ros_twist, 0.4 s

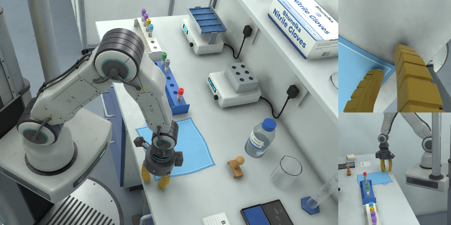R 368 114 8, 0 0 -100, 4 -100 0, 35. Camera 528 -373 929, -21 62 -75, 88 45 13

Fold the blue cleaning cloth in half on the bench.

twist: {linear: {x: -0.001, y: -0.001, z: -0.006}, angular: {x: 0.00, y: 0.00, z: 0.00}}
gripper: {position: 0.033}
